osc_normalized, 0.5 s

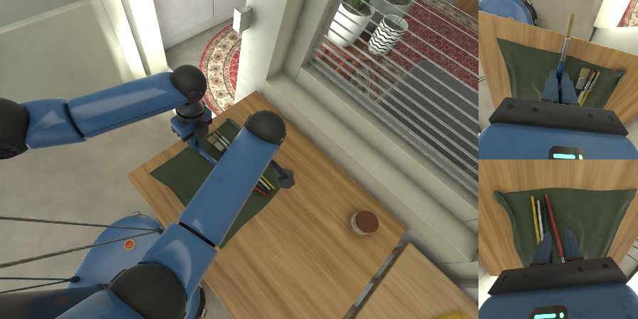R 512 -72 86, 0 0 -100, -97 -25 0, 25. L 463 111 69, -4 -1 -100, 100 7 -4, 10. Base. Camera 293 -200 679, 35 27 -90, 76 -65 9

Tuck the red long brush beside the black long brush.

[-0.035, 0.324, -0.121, 0.005, 0.009, 0.024, 0.46, -0.067, 0.131, -0.006, 0.003, -0.049, 0.000, 1.00, 0.000, 0.000, 0.000]
